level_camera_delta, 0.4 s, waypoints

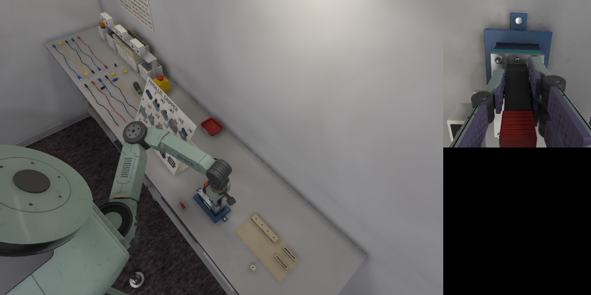R 15 994 447, 0 100 1, -74 1 -68, 21. Base. Camera 1094, 2 81 59, 100 -3 0

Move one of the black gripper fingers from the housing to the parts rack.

R500498500499499501479 B500500500
